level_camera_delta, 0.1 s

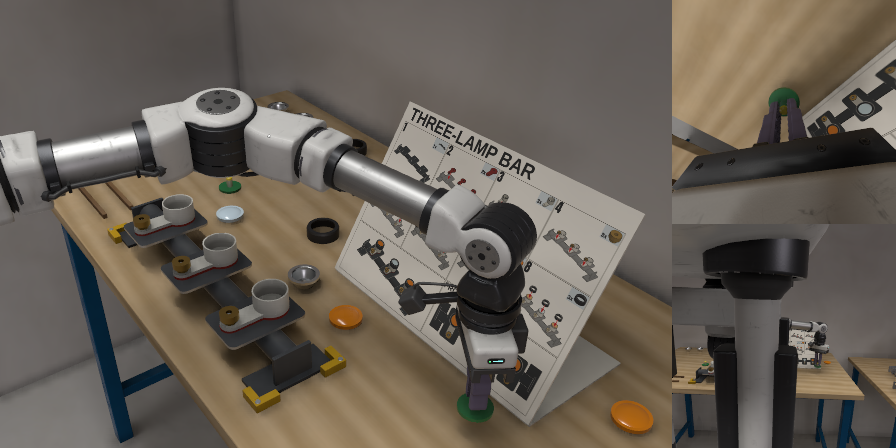R 166 641 615, 0 100 0, -2 0 100, 11. Base. Camera 711, 0 54 84, 100 1 0

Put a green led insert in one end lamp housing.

R472486520500496501489 B500500500
